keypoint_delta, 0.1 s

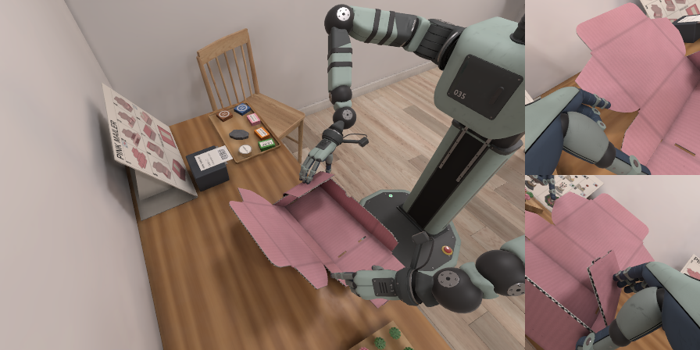R 132 648 531, -14 89 -43, -74 -38 -55, 81, tips 13 -7 103, 17 90 104, 4 90 105, -10 90 103. L 173 622 226, -14 85 51, 98 5 18, 61, tips 12 11 103, 13 -89 104, 5 -37 62, -8 -34 55. Base. Camera 1528, -5 76 65, 100 6 0

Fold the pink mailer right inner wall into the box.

R500502500501500501501501500t501501501i501493502m500500500r500500500 L498506480470491517485491496t501499501i500500500m500500500r500500499 B500500500
